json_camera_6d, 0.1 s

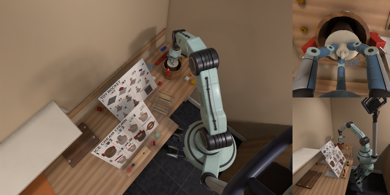R 213 -289 1096, 4 37 93, -90 42 -13, 24, tips 0 -17 146, 20 12 146, -17 10 146. Base. Camera 1861, -4 -37 -93
{"arm": {"position": [0.213, -0.289, 1.096], "rotation": [0.439, 0.829, -0.347, -0.898, 0.422, -0.127], "gripper": 0.024, "thumb": [0.000, -0.017, 0.146], "index": [0.020, 0.012, 0.146], "middle": [-0.017, 0.010, 0.146]}, "base": [0.000, 0.000, 0.000]}

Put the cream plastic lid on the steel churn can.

{"arm": {"position": [0.214, -0.285, 1.105], "rotation": [0.440, 0.829, -0.345, -0.897, 0.423, -0.127], "gripper": 0.009, "thumb": [0.000, -0.004, 0.140], "index": [0.003, 0.002, 0.138], "middle": [-0.001, 0.001, 0.138]}, "base": [0.000, 0.000, 0.000]}
